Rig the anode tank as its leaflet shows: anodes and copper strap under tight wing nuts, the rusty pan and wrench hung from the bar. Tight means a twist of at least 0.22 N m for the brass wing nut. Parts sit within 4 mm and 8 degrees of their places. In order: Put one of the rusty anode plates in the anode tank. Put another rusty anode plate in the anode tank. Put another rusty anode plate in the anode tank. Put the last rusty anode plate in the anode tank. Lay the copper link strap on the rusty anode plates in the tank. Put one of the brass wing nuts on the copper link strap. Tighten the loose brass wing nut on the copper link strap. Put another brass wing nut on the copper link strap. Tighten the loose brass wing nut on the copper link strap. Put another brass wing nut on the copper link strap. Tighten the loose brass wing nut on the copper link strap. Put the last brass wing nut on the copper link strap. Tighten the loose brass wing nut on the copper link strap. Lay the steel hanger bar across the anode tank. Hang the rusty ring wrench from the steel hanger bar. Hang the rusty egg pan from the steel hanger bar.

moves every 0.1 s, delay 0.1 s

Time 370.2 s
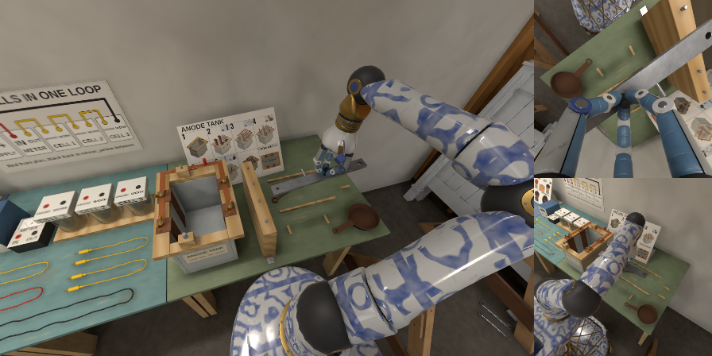C548 R541613364481598493432492573005t500490646i510506647m493506646e585558292

R453498492500521501500t501525484i467479469m526481476
R447498491500523502500
R443497491500525502500e470477500
R441496491499525502500t501525484e465477501
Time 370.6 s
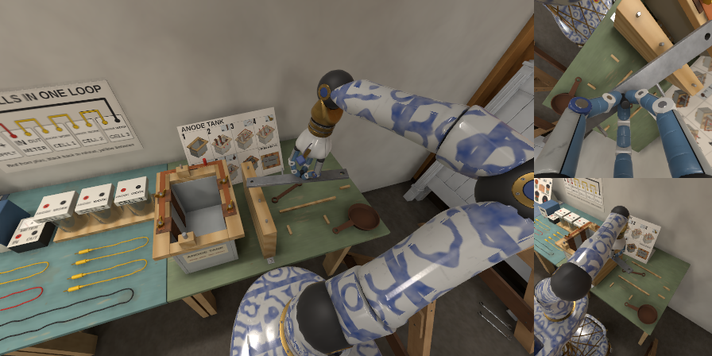C548 R521613360479598499458492591005t500490646i510506647m493506646e573548291

R441497491500525503500t501525484
R441498491500525503500t501525484
R441498490500525503500t501525484
R441498490501525503500t502525484
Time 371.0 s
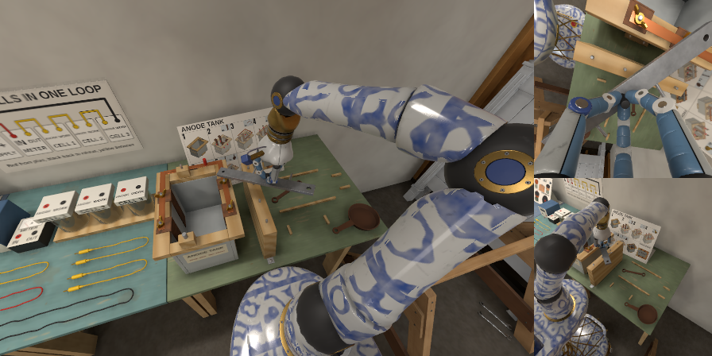C548 R499613356478597505489492599005t500490646i510506647m493506646e559540291

R441498490501525502500t502525484
R443498490501524502500t502525484
R450497492501521502500t502525484e450493487
R458496494501518502500t502525484m526481477e475499503
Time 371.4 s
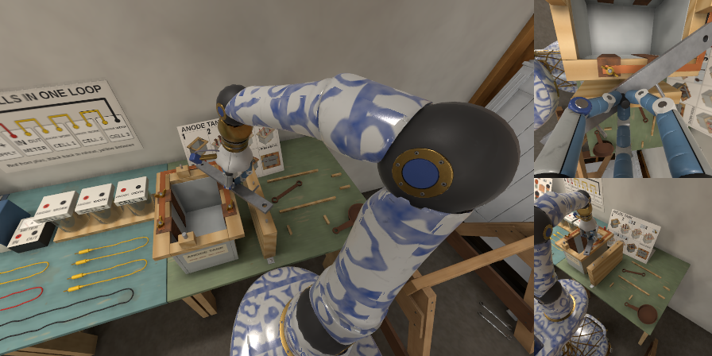C548 R472614350481597514529492595005t500490646i510506647m493505646e530533284

R462495496501516503500t502525484e494504522
R457496496501517502500t502525484i467479468e493507532
R449496494502521502500t502525484m525481477
R449497492502521502500t502525484
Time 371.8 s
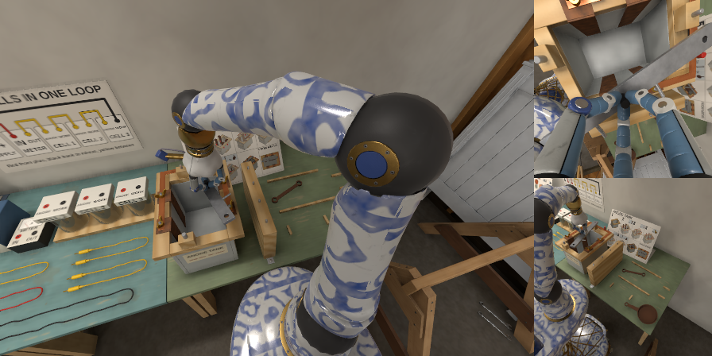C548 R454613347484597519553492585005t500489646i510506647m493505646e525536297

R458498493502518502500t502525484
R474504495502512502500t502525484
R488510497t502525484
R497508499501501501500t502525484m525482478
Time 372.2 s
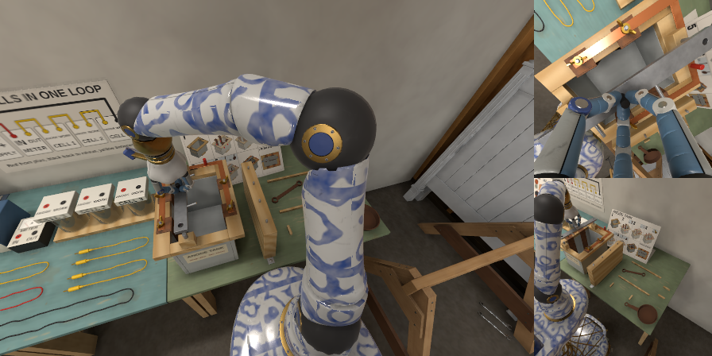C548 R439616344487596524571492570005t500489646i510506647m492505646e517539304

Rt502525484i467478468
R501498500t502525484
R501497500501500501500t502525484
Rt502525484
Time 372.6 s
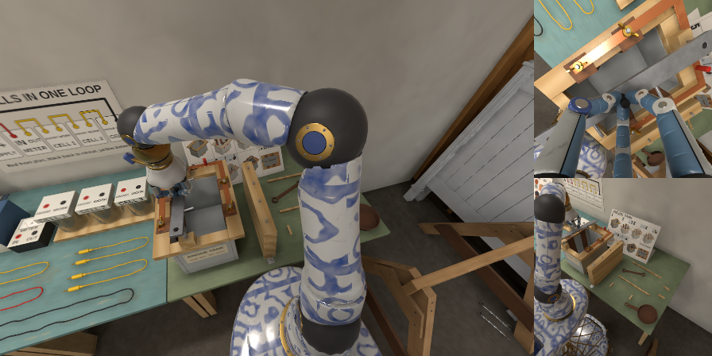C548 R439618344487596524571492570005t500489646i510506647m492505646e516539304

Rt502525484
R501499499502498501500t502525484m525483478
R502500499503496502500t502525484i467478467
R503500499504496503500t502525484
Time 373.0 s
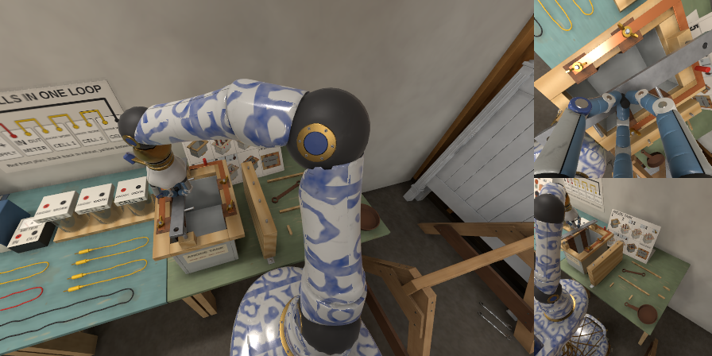C548 R439618344485595526570492571005t500489646i510506647m492505646e517538302

R503500500503496503500t502525484m525483479
R502500500502497502500t502525484i467478468
Rt502525484i467477467
Rt502525484
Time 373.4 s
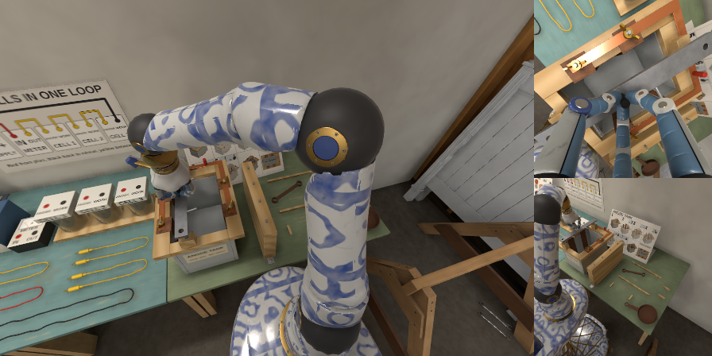C548 R440619345481594528566491574005t500489646i510506647m492505646e519537300

Rt502525484
Rt502525484
Rt502525484
Rt502525485i467477468m524484480
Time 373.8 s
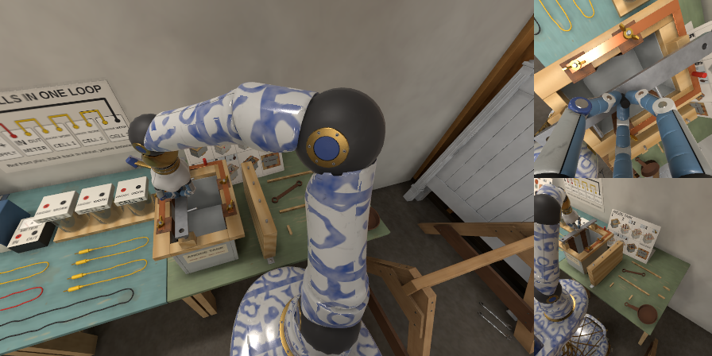C548 R440619345481594528566491574005t500489646i510506647m492505646e519537300

R500498499501499500500t502525484i467477467
R501499498t502525484
R501501498501499500500t502525484i466477466
R501502499t502525484
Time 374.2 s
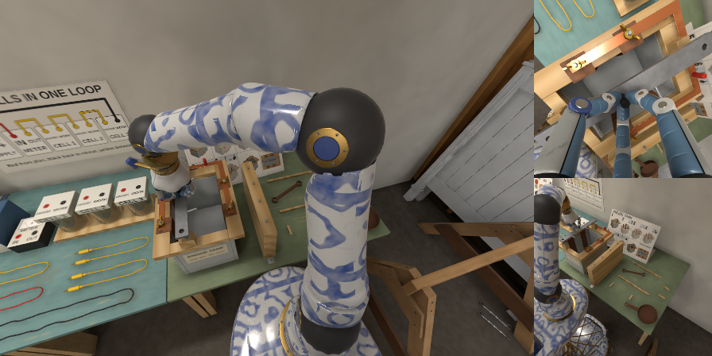C548 R440620344481594528566491575005t500489647i510506647m492505646e519537300

R500504499t502525484i467477466
R500505499t502525484i467477467
Rt502525484m524485481
Rt502525484
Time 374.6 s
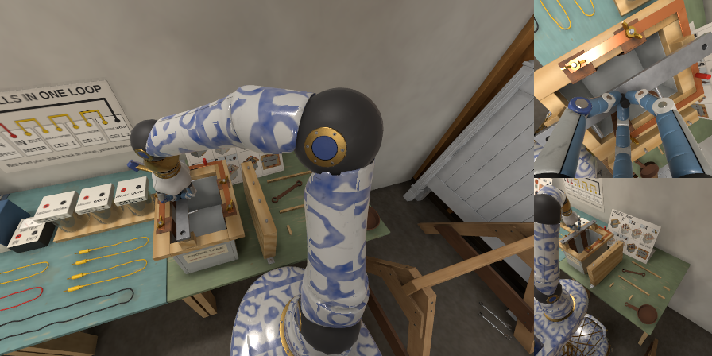C548 R440622344481594528565491575005t500489647i510506647m492505646e518537301

Rt502525484
Rt502525484
Rt502525484
Rt502525484
Rt502525484
Rt502525484m523485482
Rt502525484
Rt502525484
Rt502525484
Rt502525484
R501499499t502525484
R501503499t502525484i467476466m523486482
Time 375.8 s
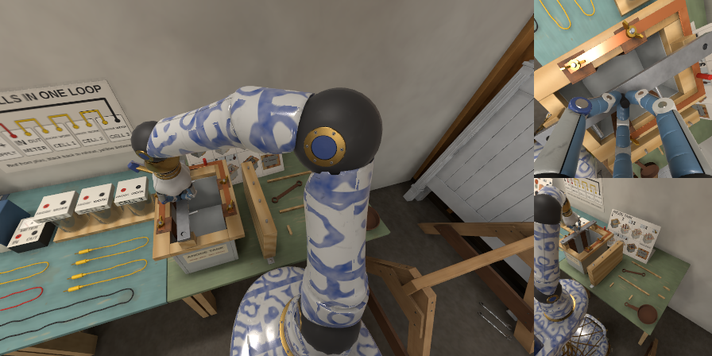C548 R440622344480594529565491575005t500489647i510506647m492505646e518537301

R501505499t502525484
R501505499t502525484
R501503499t502525484m522486483
Rt503525484
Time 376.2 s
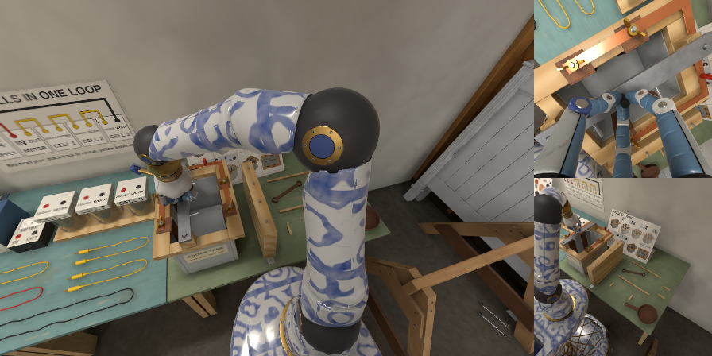C548 R440625344480594529565491575005t500489647i510506647m492505646e518538302

Rt503525484
Rt503525484
R500500499500500500500t502523486i469479471m520487485
Rt501511494i485488489m510494494
Rt500499500i500499500m500499500
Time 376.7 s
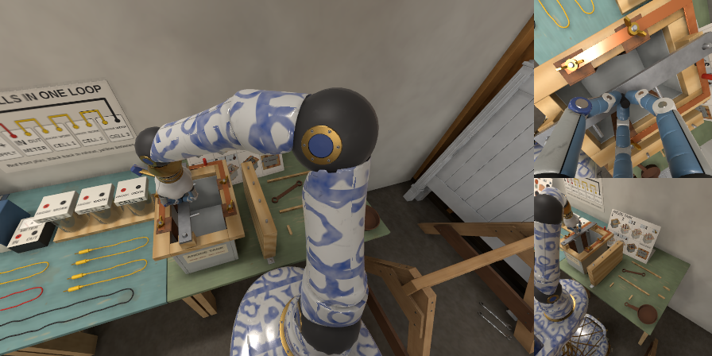C548 R440626344480594528565491575005t500489647i510507647m492505646e518538302

Rt500499500i501500500m499500500
Rt500498500i501500500m499500500
R500500500t500498500i501500499m498501500
Rt500496500i502501499m497501500
Rt500491500i508504499m490505500
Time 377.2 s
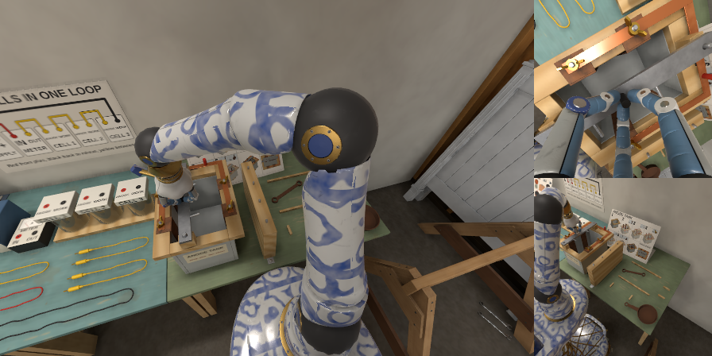C548 R440626344480594529565491575012t500486647i513508648m490506646e518538302

Rt500489499i512506498m488506500
Ri508504499
Rt500495500m492505501
Rm493504501
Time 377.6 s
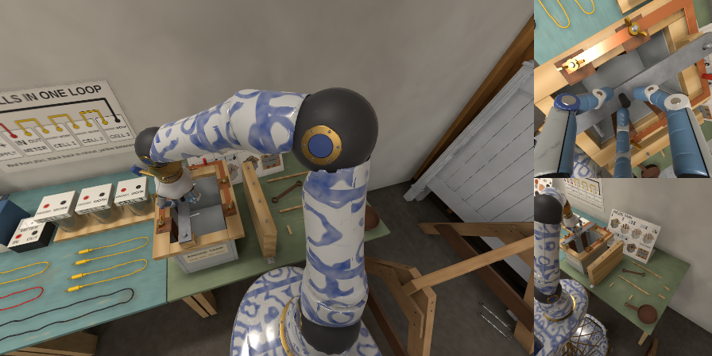C548 R440625344480594529565491575031t500476646i522513646m482511645e518538302

hold
Rm499500500
Rm502499500
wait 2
R500487500
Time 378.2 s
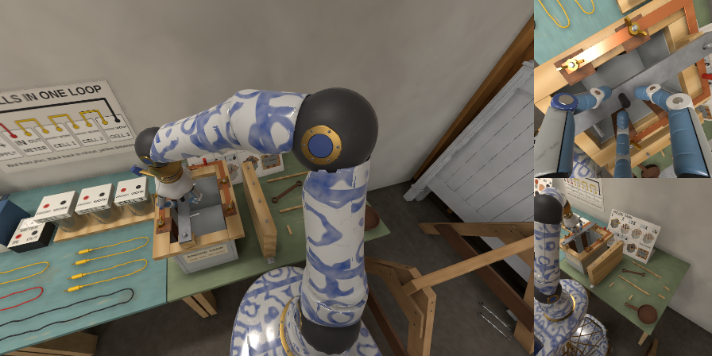C548 R440626344480594529565491575036t500474647i522513646m477513646e518538302

R499475501
R500470501
R500473501e504498495
R500484501
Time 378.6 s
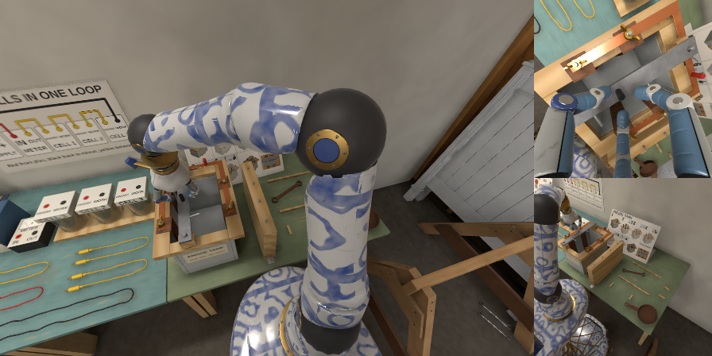C548 R440617345480594529565491575036t500474647i522513646m478513646e519537299

R500494501
hold
hold
hold
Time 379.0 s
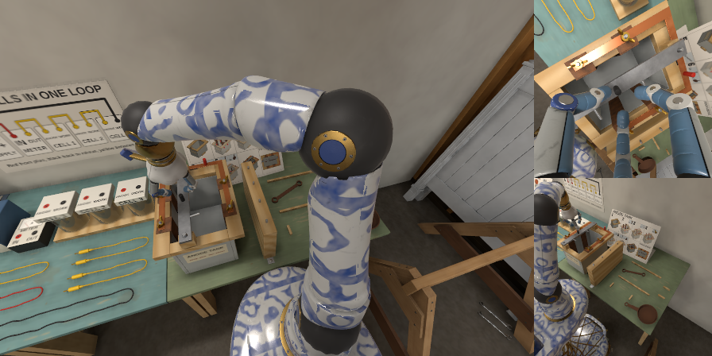C548 R439613345480594529565491575036t500474647i522513646m478513646e520536298

hold
hold
R500501501
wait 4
Rt500492503i507504503m493504503
Rt500478504i523513505m477513505
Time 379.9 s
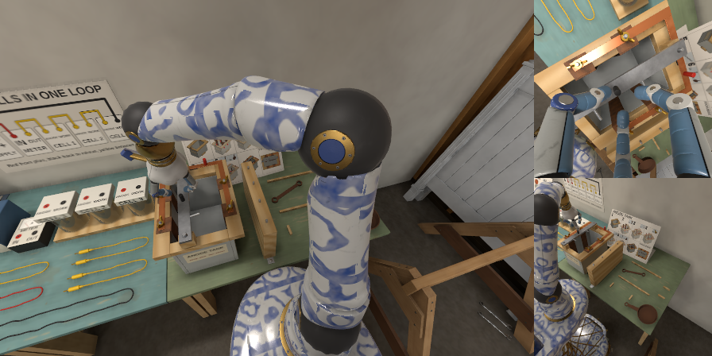C548 R439613345480594529565491575037t500474647i523513646m477513646e520537299

Rt500456503i538522503m462522503
Rt500456498i540523497m460523497
Rt500468495i528516495m472516495
Rt500484496
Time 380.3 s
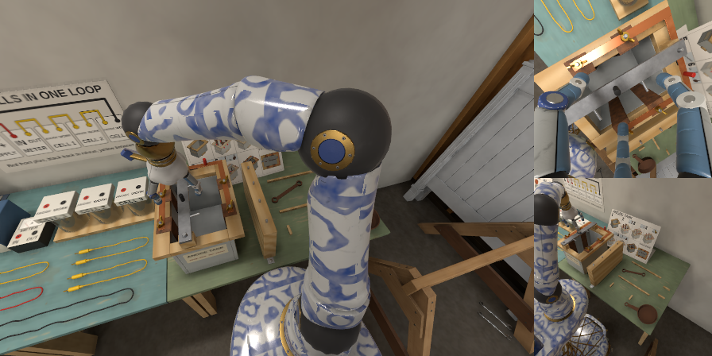C548 R439613345480594529565491575127t500428650i562536650m438536650e520537299

hold
hold
hold
R508499505499503500500t500504500i498499500m502499500
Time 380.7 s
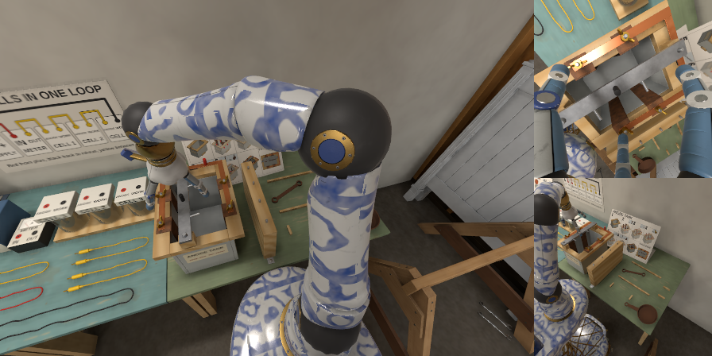C548 R439613345480594529565491575142t500417647i570541647m430541647e520537299

R519499512498506500500t500510500i493496500m507496500
R531499521497510500500t500512500i490494500m510494500
R540500528496514499500t500510499i491495499m509495499
R548500534495517499500t500507499i491495499m509495499
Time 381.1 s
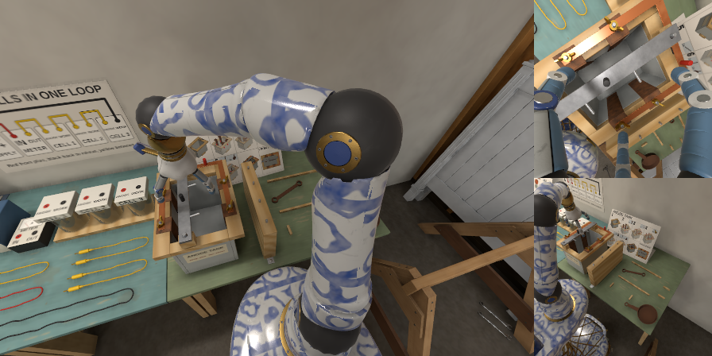C548 R449613351483595527573493568127t500429647i562536647m438536647e523536297

R552500537495518499500t500506500i491495500m509494500e513502507
R553500539495519498500t500505500i490494500m510494500
R553501540496519498500t500506500i489494500m511494500
R554501540496519498500t500507500i490494500m510494500
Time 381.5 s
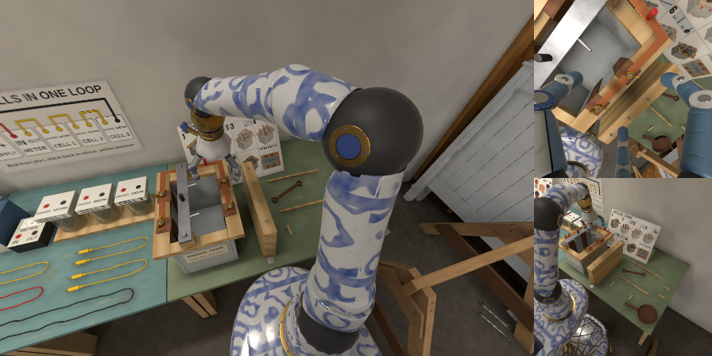C548 R470613367492597523589496546104t500436647i551529647m450529647e528537301

R556499539496519498500t500508500i490494500m510494500
R556499539497520499500t500508500i490494496m510494496e516510521
R554500538497520500500t500509500i490494493m510494493
R555500538496519501500t500509500i490494489m511494489
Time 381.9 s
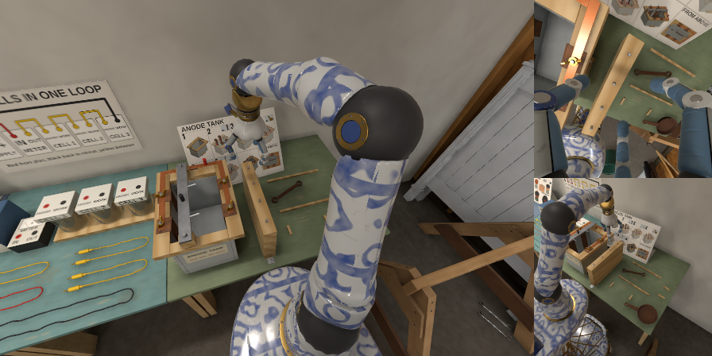C548 R493613383499598519598498519078t500446647i538522645m462522645e535541309

R554499538496518501500t500509500i490494490m510494490
R555499538496519501500t500511494i496498494m504498494
R554500538496519500500t500512490i497498497m503498497e515526533
R552503538496518500500t500512487
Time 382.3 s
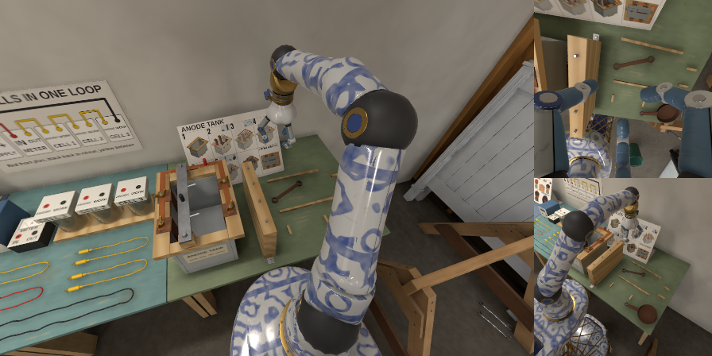C548 R516612399501599512600500491054t500459644i528516634m473516634e541550322

R548508535497517500500t500510494i498499498m502499498
R536517528498513500500t500508500i489494495m510494495
R524527520499509499500t500497502i499500500m500500499
R513539512500505499500t500499497m498501501
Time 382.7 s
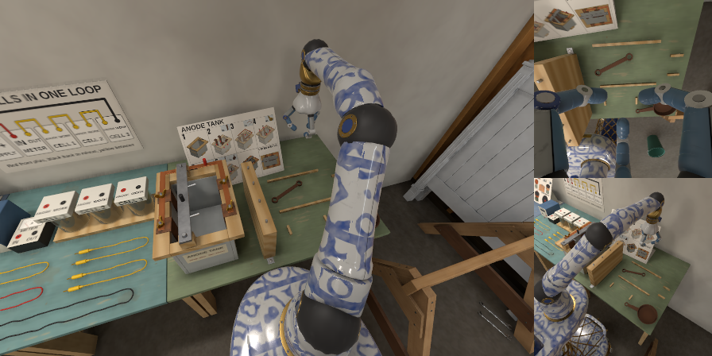C548 R534618412502600506595500470037t500471636i522513631m478512631e544563334

R506548506t500499497
R502553502500501500500t500502497e510511504
R500556500t500501499e510512506
R499556500501500500500e507513507
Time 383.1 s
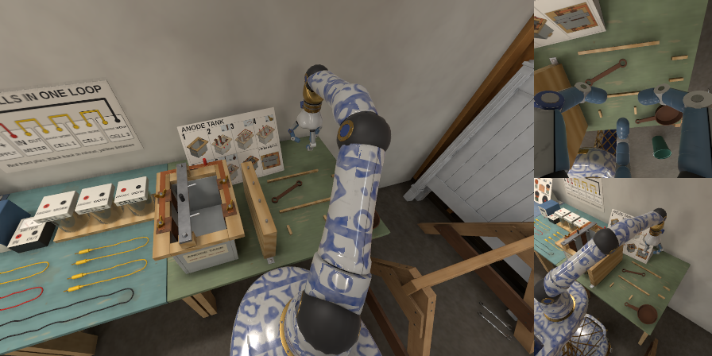C548 R536638415503600505594499466044t500470633i525515633m474515632e547568337

R499556500e505515508
R499555500e505518510
R499554500e504519511
R500552499e503520511
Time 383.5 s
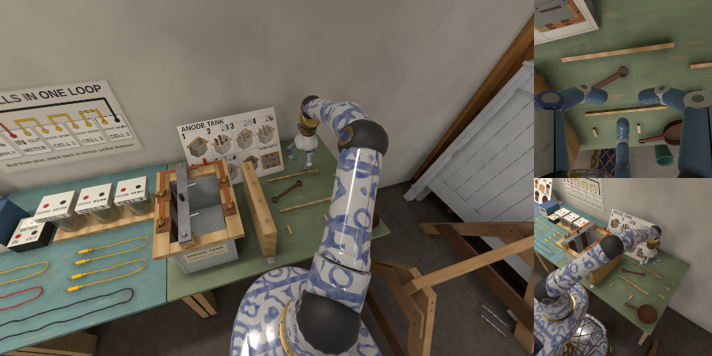C548 R536662415503600505594499466044t500470633i525515633m474515632e549576342

R500548499e502521510
R500538499e501518509
R500527499e500513507
R499514500e500506503
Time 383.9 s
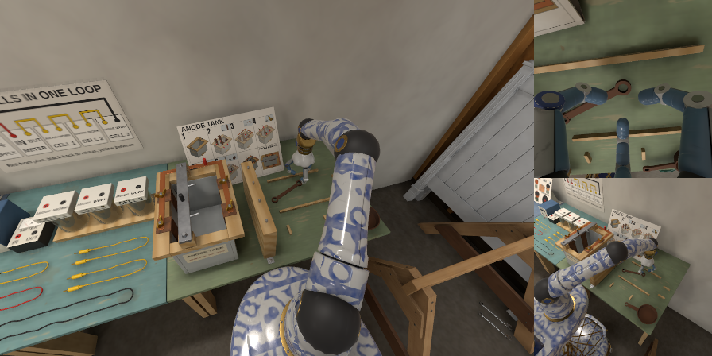C548 R536681415503600505594499466044t500470633i525515633m474515632e550584345

Re500502501
hold
hold
hold
R501509499
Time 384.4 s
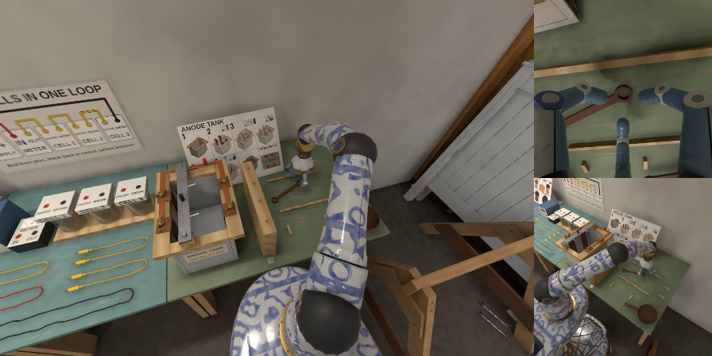C548 R536683415503600506594500466044t500470633i525515633m474515632e550584346

R501518498499500500500
R501521498
R501518499
R500511499
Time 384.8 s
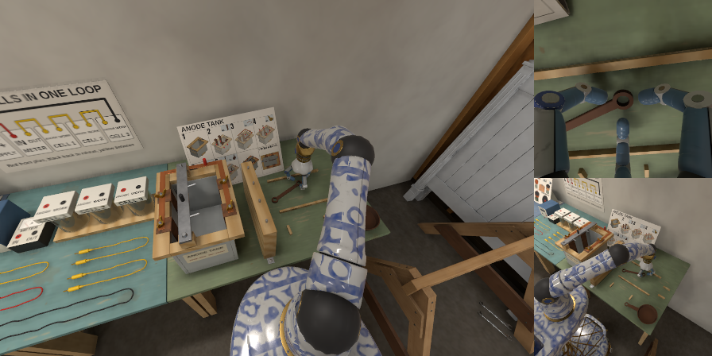C548 R536690414503600505594499466044t500470633i525515633m474515632e550589347

hold
hold
R498501500i501500500
R497500500
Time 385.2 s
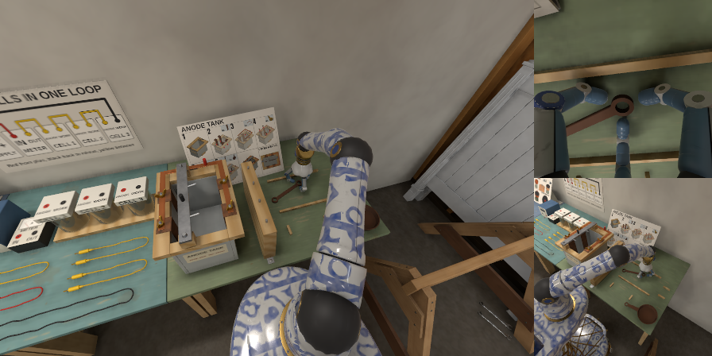C548 R536692414503600505594499466043t500470633i525515632m474515632e549589348

R497500500
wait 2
Ri500500501
Rt500504500i498499501m502499501
Rt500506500i496498500m504498500
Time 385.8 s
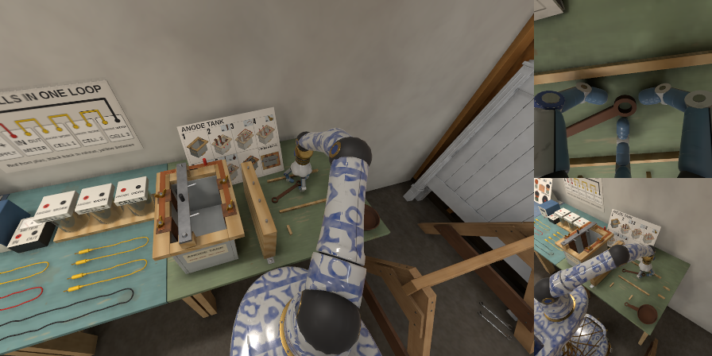C548 R536692414503600505594499466044t500470633i526515632m474515632e549589348

Ri496497500
Rt500504500i496497500m505497500
Rt500503500i496498500m504497500
Ri496498500m504498500
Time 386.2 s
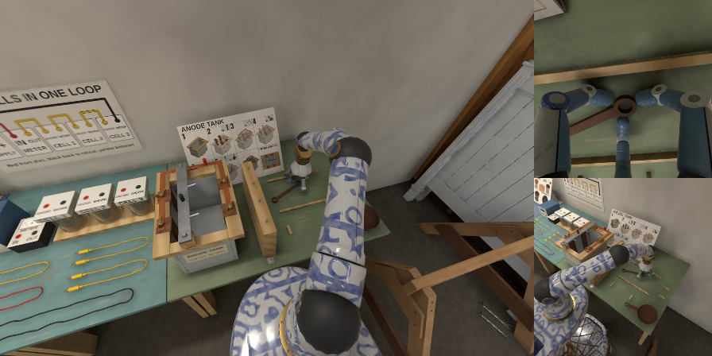C548 R536692414503600505594499466032t500477633i522512632m479512633e549589348

Rt500503500i496498500m504498500
Rt500503500i500501500m504498500
Rt500503500i501501500m500501500
Rt500504500i501501500m499500500
